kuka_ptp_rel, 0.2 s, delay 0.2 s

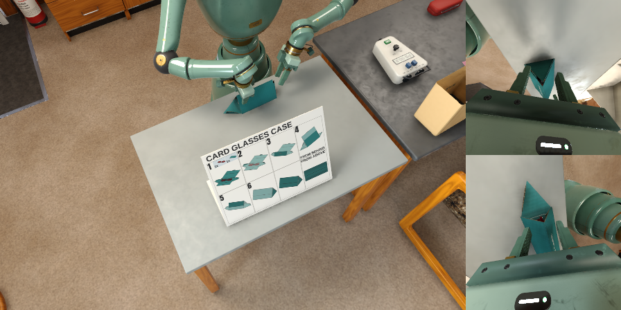R joints 44 37 -55 107 111 -132 15, 378 -188 71, -23 2 -97, -97 0 23, 50. L joints 47 27 -73 112 70 -82 -12, 376 -9 68, 11 -46 -88, 92 -28 26, 50. Torso joints 324. Base. Camera 1178 -553 1201, -45 17 -88, 45 89 -6

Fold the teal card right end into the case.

R: PTP_REL {A1 -5.49, A2 2.95, A3 6.19, A4 2.34, A5 -3.85, A6 6.62, A7 -4.55}
L: PTP_REL {A1 3.30, A2 -3.42, A3 -1.62, A4 -3.50, A5 6.22, A6 -6.16, A7 7.03}
